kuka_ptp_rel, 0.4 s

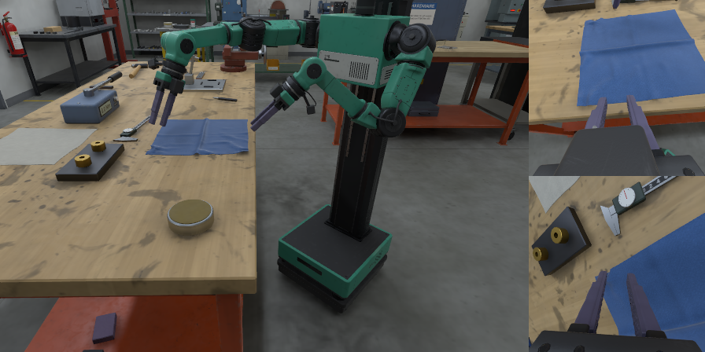R joints 94 23 -111 20 -71 60 77, 701 -274 949, 44 -4 -90, -89 -16 -43, 30. L joints 25 6 -44 116 18 -83 9, 499 -69 939, 50 -50 -70, -70 -71 0, 30. Torso joints 736. Camera 1148 578 1280, -64 -59 -49, -69 73 1

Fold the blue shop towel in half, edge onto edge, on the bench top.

R: PTP_REL {A1 3.64, A2 0.70, A3 -5.77, A4 5.32, A5 -7.14, A6 5.00, A7 -16.02}
L: PTP_REL {A1 9.38, A2 -9.25, A3 -4.76, A4 -10.48, A5 0.83, A6 -10.63, A7 4.96}
